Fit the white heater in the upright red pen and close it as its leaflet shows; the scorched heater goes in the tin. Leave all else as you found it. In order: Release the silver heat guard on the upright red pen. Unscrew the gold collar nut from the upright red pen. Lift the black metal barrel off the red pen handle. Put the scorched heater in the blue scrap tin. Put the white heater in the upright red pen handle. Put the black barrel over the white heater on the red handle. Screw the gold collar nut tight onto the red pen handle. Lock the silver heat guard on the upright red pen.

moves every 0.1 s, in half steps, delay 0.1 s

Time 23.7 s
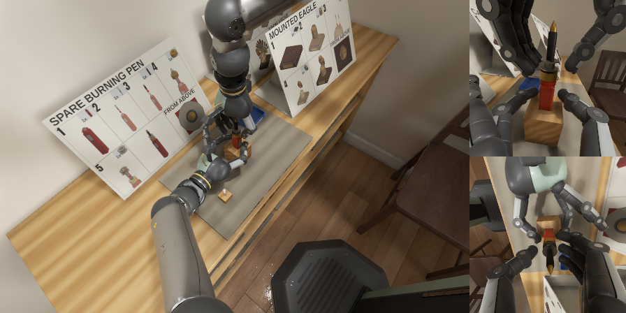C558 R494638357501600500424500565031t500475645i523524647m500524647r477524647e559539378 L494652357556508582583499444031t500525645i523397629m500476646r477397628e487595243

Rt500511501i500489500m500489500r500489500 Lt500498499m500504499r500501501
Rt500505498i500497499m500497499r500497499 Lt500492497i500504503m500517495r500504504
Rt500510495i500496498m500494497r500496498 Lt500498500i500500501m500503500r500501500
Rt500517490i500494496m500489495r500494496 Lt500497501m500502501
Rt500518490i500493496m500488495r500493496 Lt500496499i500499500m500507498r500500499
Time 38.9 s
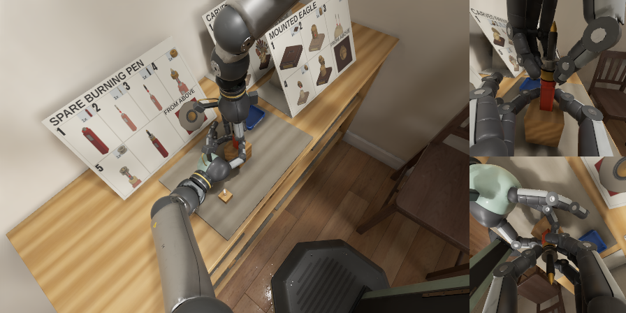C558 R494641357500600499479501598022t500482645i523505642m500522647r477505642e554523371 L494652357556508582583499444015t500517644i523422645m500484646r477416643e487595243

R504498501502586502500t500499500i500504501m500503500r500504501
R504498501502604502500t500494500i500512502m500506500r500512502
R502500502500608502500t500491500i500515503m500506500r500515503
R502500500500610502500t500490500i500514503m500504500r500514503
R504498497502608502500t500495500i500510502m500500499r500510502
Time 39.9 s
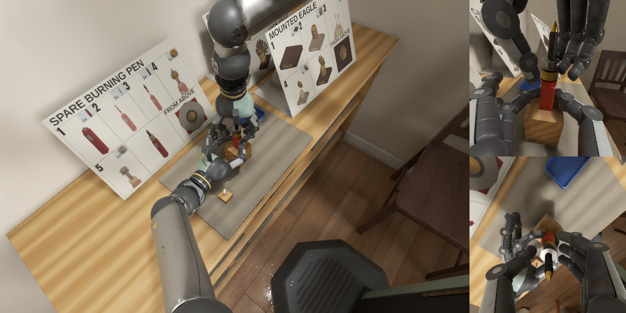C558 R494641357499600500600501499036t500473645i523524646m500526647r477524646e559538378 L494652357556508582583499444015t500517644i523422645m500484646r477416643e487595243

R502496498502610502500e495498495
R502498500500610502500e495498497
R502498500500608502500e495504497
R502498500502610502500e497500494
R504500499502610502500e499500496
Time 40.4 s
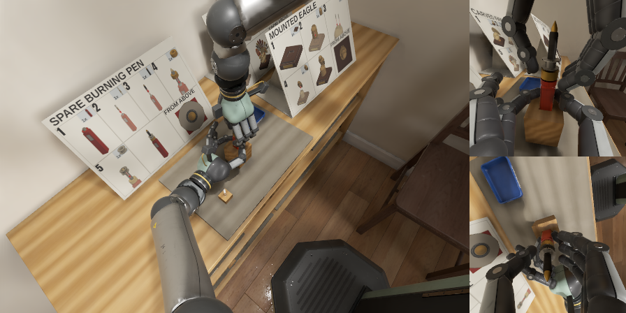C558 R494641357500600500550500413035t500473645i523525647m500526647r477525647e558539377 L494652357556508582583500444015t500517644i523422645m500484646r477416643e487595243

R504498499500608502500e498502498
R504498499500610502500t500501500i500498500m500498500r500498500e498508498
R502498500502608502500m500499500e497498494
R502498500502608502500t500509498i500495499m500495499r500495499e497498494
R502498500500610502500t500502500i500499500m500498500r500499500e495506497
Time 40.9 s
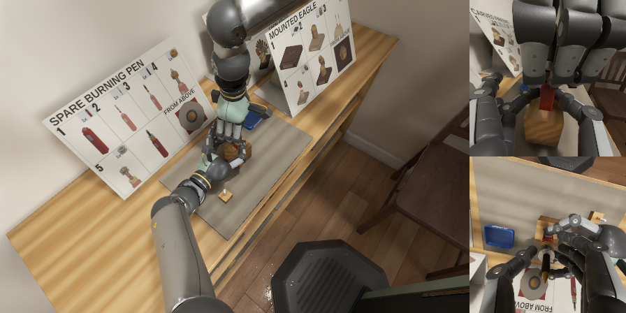C558 R494641357500600500451500413034t500473645i523524647m500525647r477524647e558539377 L494652357556508582583500444015t500517644i523422645m500484646r477416643e487595243

R504498499500612502500t500504499i500497499m500497499r500497499e500504498
R504498499500608502500t500510497i500493498m500494498r500493498e495498497
R504498499500608502500t500519493i500488497m500489497r500488497e498504498
R502498500500608502500t500522491i500488496m500488497r500488496e495502497
R502498500500604502500t500519492i500490497m500487497r500490497
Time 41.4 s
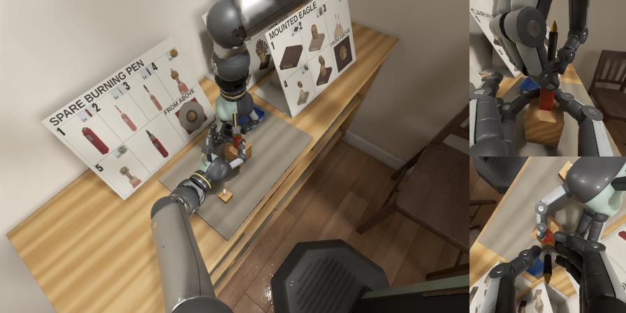C558 R494641357500600500400500497021t500481643i523516645m500520645r477516645e558539377 L494652357556508582583500444015t500517644i523422645m500484646r477416643e487595243

R500498500500562502500t500518492i500493498m500484495r500493498
R500498500500520500500m500483495 Lt500481492m500533481
Ri500497500m500482495r500497500
R498498502500490500500m500481494
R500498502500450500500t500518492
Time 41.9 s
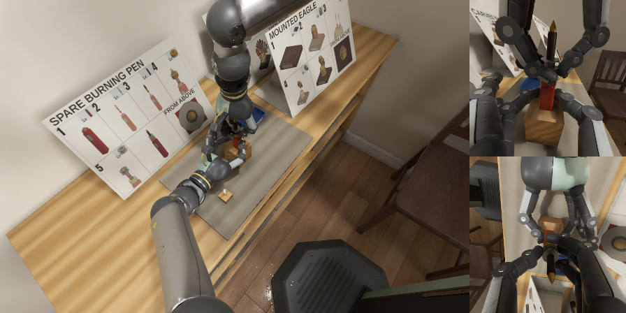C558 R494641357500600500411501545019t500485642i523506642m500521646r477506642e559540378 L494652357556508582583499444015t500517644i523422645m500484646r477416643e487595243

R500498502500410500500i500499500m500481494r500499500e488478492
R500498502500392500500i500499500r500499500
R498498500498388498500m500480494
R498498500498390498500i500499500r500499500
R498498498498386498500
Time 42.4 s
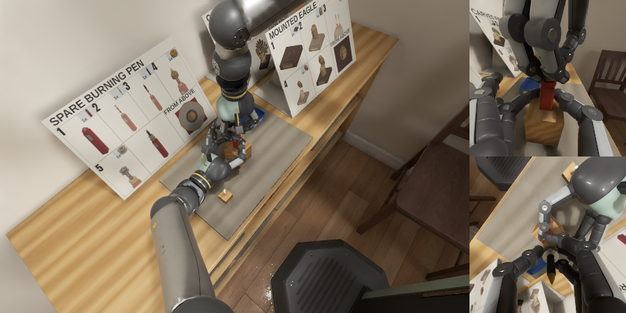C558 R494641357500600500404500472019t500485643i523504642m500521647r477504642e558535377 L494652357556508582583499444015t500517644i523422645m500484646r477416643e487595243

R500498498500386498500
R499500496500388500500e484466480
R499500496498390498500t500519492i500499500m500479493r500499500
R501498496498388498500e489484486
R501498496500388498500e495498495
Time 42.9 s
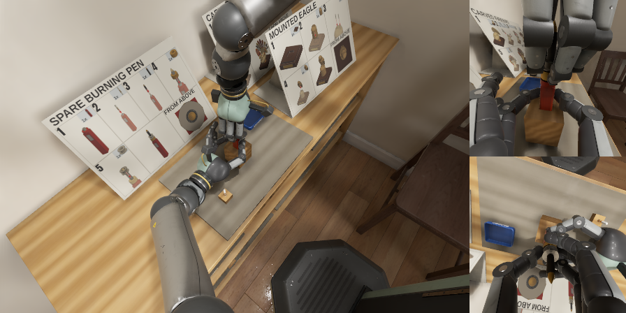C558 R494641358500600500475500403019t500485643i523504642m500521647r477504642e555527373 L494652357556508582582499443015t500517644i523422645m500484645r477416643e487595243

R501500496500386498500e495504495
R503500495498386498500t500517492e498504498
R505500495498386498500t500516493i500501500r500501500e497506496
R505500495500388498500t500515494m500479493e498504498
R507500495500390498500e498504498
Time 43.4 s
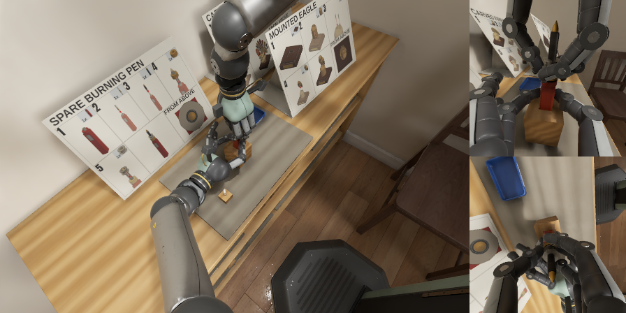C558 R493641358500600500572500430019t500485643i523503642m500522647r477503642e555526373 L494652357556508582582500443015t500517644i523422645m500484645r477416643e487595243

R508500497498388498500t500515494i500501501m500480493r500501501e497506496
R508500499498388498500t500515494i500501501r500501501e497502496
R508500499500386498500m500481494e498500498
R506502499500386498500t500514494i500501500r500501500e498506500
R506502501498390498500m500482494e497510496
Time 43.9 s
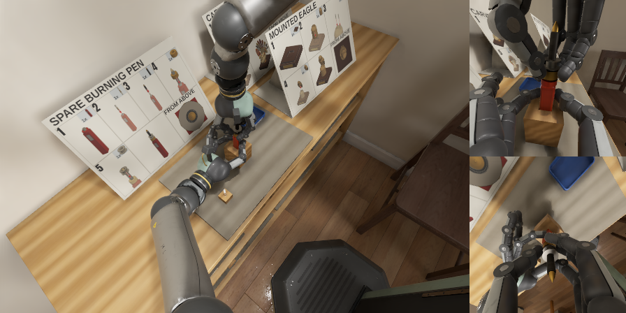C558 R493640357500600500597500526019t500484644i523505643m500521647r477505643e555525373 L494652357556508582582500443015t500517644i523422645m500484645r477416643e487595243

R506500501498388498500t500513495e497504496
R507500503500388498500t500512495i500501501m500483494r500501501e498500498
R507502503500388500500e497502496
R505502503500388498500t500513495e495494493
R505500505500396498500
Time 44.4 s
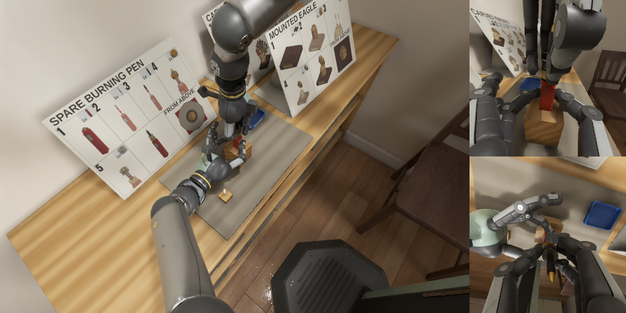C558 R494641357500600500527500596019t500484644i523506644m500521647r477506644e554525373 L494652357556508582583500443015t500517644i523422645m500484645r477416643e488595243

R505500503500434500500
R505500505500476500500
hold
Rt500512495i500501500r500501500
Rt500509497m500488496
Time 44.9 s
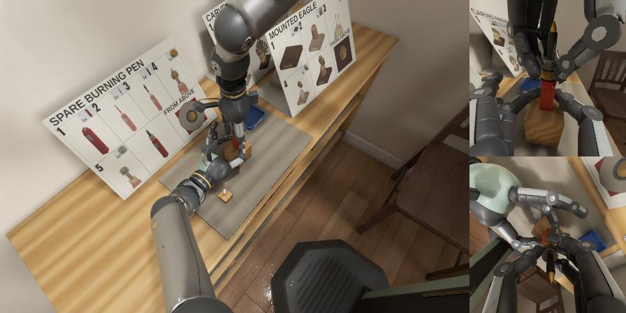C558 R494640357500600500478500598019t500483644i523506644m500520647r477506644e554523371 L494652357556508582583499444015t500517644i523422645m500484645r477416643e487595243

Rt500503499i500501500m500496499r500501500
R503500504500500500500t500499500m500501500
R503500504500502500500
R505500503500510500500i500501500m500501500r500501500
R504500501502546502500t500500499m500501500
R504500499502586502500t500498499i500503500m500503500r500503500
R504500499500606502500t500494499i500510501m500506499r500510501
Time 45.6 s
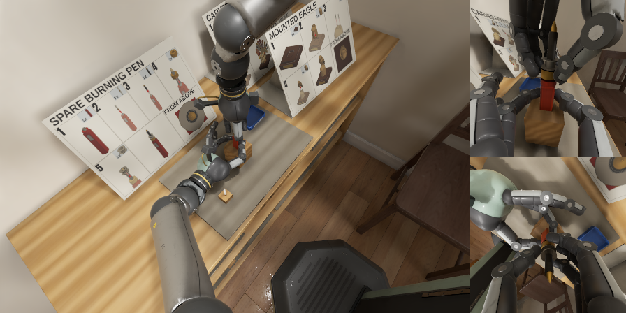C558 R494641357500600500494500600024t500480645i523507644m500522647r477507644e554524372 L494652357556508582583499444015t500517644i523422645m500484645r477416643e487595243

R502498500500608502500t500491500i500515502m500507500r500515502
R502498500502608502500i500514502m500504499r500514502
R504498497502608502500t500496501m500501500
R504498497500610502500t500500501i500505501m500498500r500505501
R502498498500608502500
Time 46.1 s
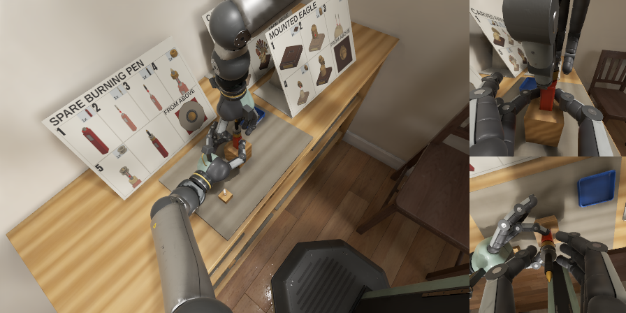C558 R494641357500600500582500557038t500472644i523522646m500528646r477522646e557533376 L494652357556508582583499444015t500517644i523422645m500484645r477416643e487596243

R502500500500610500500t500501500m500498500
R504500499500610500500e500520498
R504498497502608502500i500501500r500501500e497508496
R502498498502610502500e495502495
R502498500502608502500e497496494
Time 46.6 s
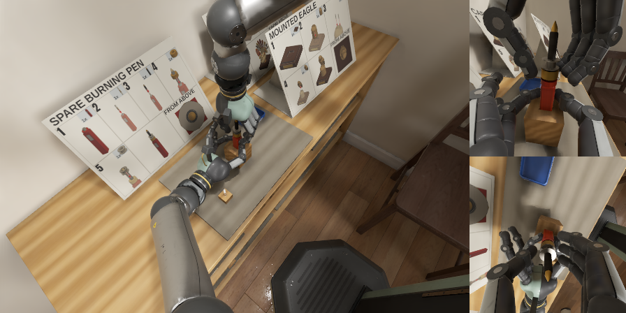C558 R494641357500600500591500458035t500473645i523524646m500526647r477524646e559539377 L494652357556508582583499444015t500517644i523422645m500484645r477416643e488595243

R502498500502608502500e499502496
R504498499500608502500e495498497
R504498501500608502500
R502496500500608502500e495504497
R504500499500612500500t500502500i500499500m500498500r500499500e497500494
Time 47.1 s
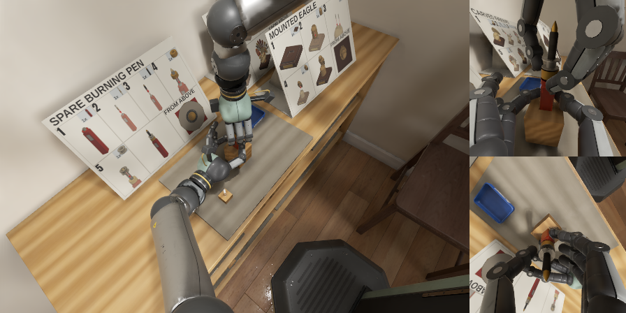C558 R494640357500600500512500401035t500473645i523525646m500526647r477525646e559539378 L494652357556508582583499444015t500517644i523422645m500484645r477416643e488595243

R502498500502610502500m500499500e493496493
R504498499502610502500t500509498i500496499m500495499r500496499e493500495
R504498499500610502500t500502500i500498500m500498500r500498500e498506498
R504498499500610502500t500506498i500497499m500496499r500497499e498510498
R502498500500610502500t500512496i500494499m500494498r500494499e493498495
